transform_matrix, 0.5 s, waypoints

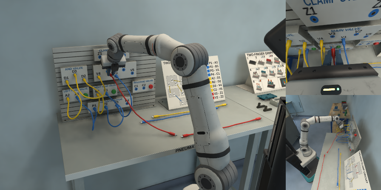R 579 -391 275, 38 -52 -77, -81 -58 0, 12. Base. Camera 149 679 606, 22 -90 -37, -97 -24 0
matrix: 0.446 -0.812 0.377 0.579 -0.622 -0.584 -0.522 -0.391 0.644 -0.001 -0.765 0.275; gripper: 0.012
base: 0.000 0.000 0.000

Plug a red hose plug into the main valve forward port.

matrix: 0.446 -0.812 0.376 0.593 -0.622 -0.583 -0.522 -0.412 0.643 -0.001 -0.766 0.276; gripper: 0.000
